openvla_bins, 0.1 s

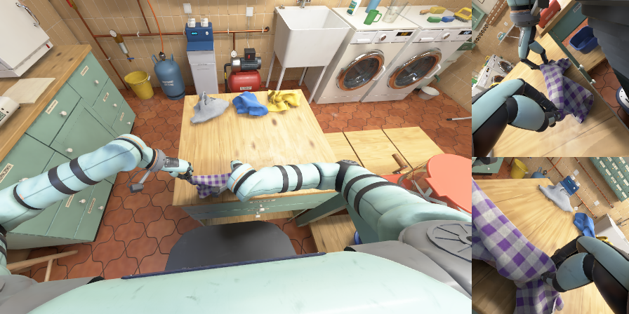R -1 73 575, -1 53 85, -10 -84 53, 0, tips 11 37 102, 18 45 105, 4 45 105. L -173 71 543, 0 53 85, -96 23 -15, 0, tips 15 -41 102, 16 -48 106, 4 -37 101. Base. Head -6 54. Camera 1425, 1 -53 -85

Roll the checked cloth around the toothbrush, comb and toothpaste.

127 124 132 128 128 128 0 128 128 128 128 128 128 128 128 128 127 124 132 128 128 128 0 128 128 128 128 128 128 128 128 128 128 128 128 128 128
